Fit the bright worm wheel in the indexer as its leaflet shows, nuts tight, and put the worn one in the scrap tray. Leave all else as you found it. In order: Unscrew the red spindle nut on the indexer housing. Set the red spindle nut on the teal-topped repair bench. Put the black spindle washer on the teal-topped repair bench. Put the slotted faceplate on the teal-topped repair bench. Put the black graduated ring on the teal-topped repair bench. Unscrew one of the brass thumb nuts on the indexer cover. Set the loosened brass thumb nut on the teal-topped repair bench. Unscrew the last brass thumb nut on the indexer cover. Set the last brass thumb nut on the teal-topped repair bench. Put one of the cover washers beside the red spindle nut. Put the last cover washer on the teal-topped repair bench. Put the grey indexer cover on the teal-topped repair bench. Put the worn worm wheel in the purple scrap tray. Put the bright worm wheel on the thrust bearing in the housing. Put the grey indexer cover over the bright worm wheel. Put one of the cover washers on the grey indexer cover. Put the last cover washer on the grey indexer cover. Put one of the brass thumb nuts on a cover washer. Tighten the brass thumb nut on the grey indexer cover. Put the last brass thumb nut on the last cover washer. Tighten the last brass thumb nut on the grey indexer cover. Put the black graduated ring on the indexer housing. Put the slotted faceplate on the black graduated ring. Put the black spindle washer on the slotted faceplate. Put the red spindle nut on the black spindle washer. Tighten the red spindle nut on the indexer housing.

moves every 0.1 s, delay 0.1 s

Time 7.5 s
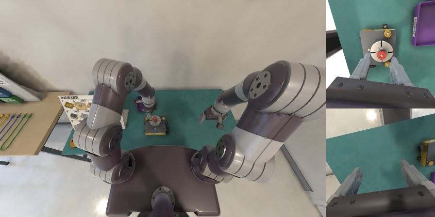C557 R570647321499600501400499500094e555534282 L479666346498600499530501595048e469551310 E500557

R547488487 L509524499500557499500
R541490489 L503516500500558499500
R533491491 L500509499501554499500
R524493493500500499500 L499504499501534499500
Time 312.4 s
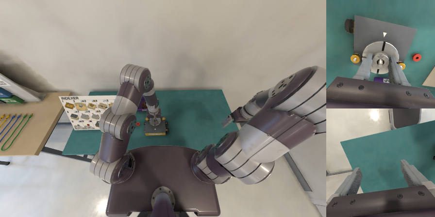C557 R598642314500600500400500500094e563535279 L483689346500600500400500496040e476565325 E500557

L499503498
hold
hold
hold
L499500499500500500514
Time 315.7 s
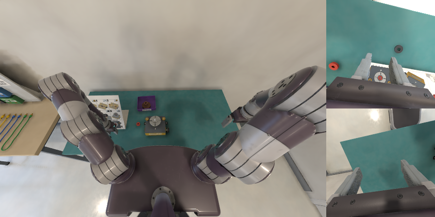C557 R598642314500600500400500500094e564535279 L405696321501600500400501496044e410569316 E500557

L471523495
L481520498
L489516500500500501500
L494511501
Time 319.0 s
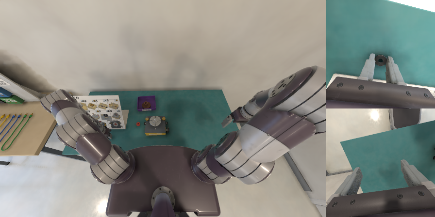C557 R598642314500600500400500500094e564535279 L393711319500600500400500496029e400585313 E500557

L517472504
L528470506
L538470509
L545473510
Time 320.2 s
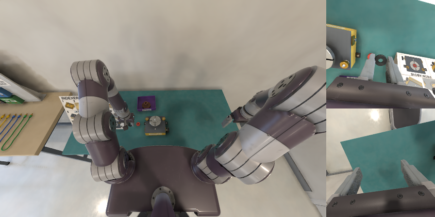C557 R598642314501600500400501500094e563535279 L442682334499600500400499496029e443557320 E500557

L554490514
L553492514500500498500
L551494513
L549496512
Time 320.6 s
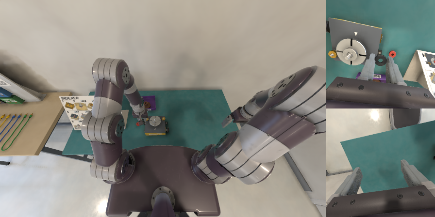C557 R598642314500600500400500500094e563535279 L464679341499600499400499496029e460555320 E500557

L542499511
L534502508
L523505505
L513507503
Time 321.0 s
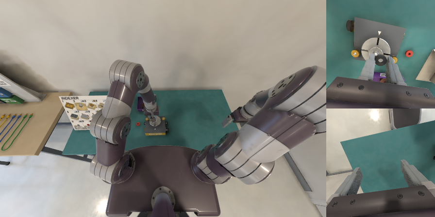C557 R598642314500600500400500500094e563535279 L480679345499600499400499496029e472557319 E500557

L505507501
L501505500
hold
L499500499
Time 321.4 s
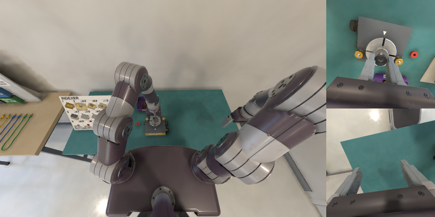C557 R598642314500600500400500500094e563535279 L483682346500600499400500496029e475560321 E500557

hold
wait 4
L498499498
hold
hold
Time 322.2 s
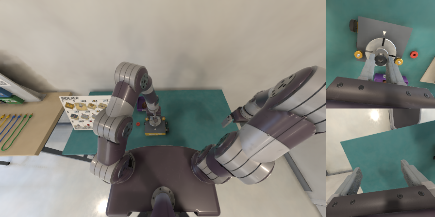C557 R598642314500600500400500500094e563535279 L483682346500600500400500496029e474560321 E500557

hold
L499500499
L499501499
L499502499
L499502499
L499502499
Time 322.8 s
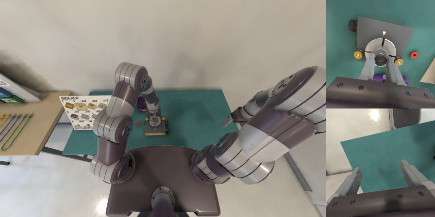C557 R598642314500600500400500500094e563535279 L483682346500600499400500496029e475561321 E500557

L499502499
L499503499
L499504499
L499504499
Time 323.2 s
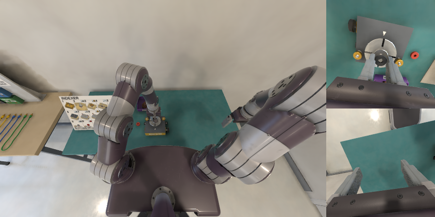C557 R598642314500600500400500500094e563535279 L483684346500600499400500496029e475562322 E500557

L499504499
L499505499
L499505499
L499504498
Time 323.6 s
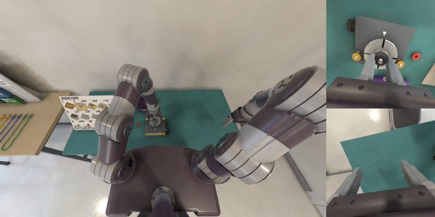C557 R598642314500600500400500500094e563535279 L483686346500600499400500496029e475564323 E500557

L500504498
L500503499
hold
hold
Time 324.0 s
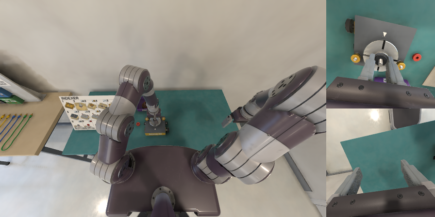C557 R598642314500600500400500500094e563535279 L483688346500600500400500496029e476565324 E500557

hold
L499500499500500500515
L499500499500500500513
hold
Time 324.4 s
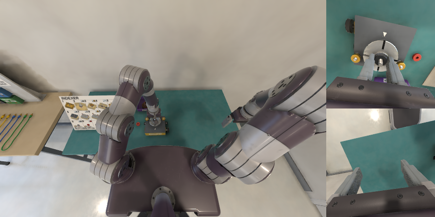C557 R598642314500600500400500500094e563535279 L483688346500600499400500496044e476565324 E500557

hold
L499498499
L499495499
L499491499
L499486499
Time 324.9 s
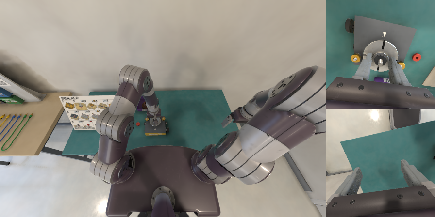C557 R598642314500600500400500500094e563535279 L483687346500600499400500496042e476565324 E500557

L497482499
L488481500
L476484501500500500504
L461495501
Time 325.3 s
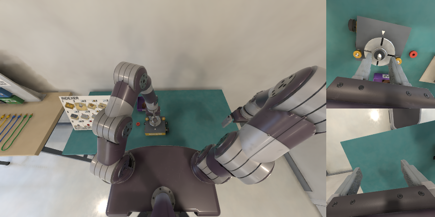C557 R598642314500600500400500500094e563535279 L482682346500600500400500496042e473559320 E500557

L452508502
L449520503
L451527503
L456533502
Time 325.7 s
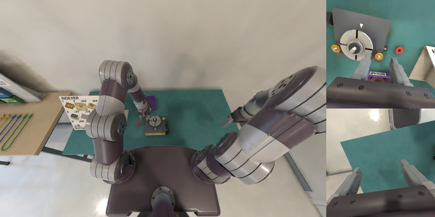C557 R598642314500600500400500500094e563535279 L463683348501600499400501496046e461560324 E500557

L464536501
L475535500
L484532500
L491525500
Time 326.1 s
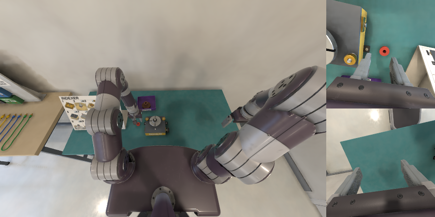C557 R598642314500600500400500500094e564535279 L448698348501600499400501496046e450573332 E500557

L496518499
L499512499
L500508499
hold
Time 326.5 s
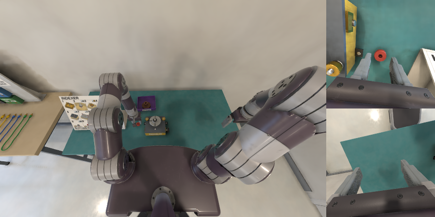C557 R598642314500600500400500500094e563535279 L446707348500600499400500496046e448581335 E500557

hold
hold
hold
hold
L500504499
